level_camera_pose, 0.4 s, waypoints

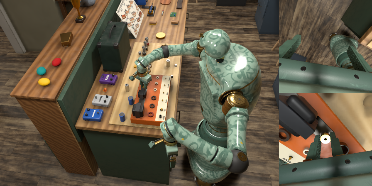R -67 1182 1158, 0 100 -1, -75 0 66, 22. L 60 1036 563, 0 100 0, -10 0 100, 110. Base. Camera 2079, -6 73 68, 100 8 0
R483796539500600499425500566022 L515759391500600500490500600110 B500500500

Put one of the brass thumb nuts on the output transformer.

R483796539500600500400500502012
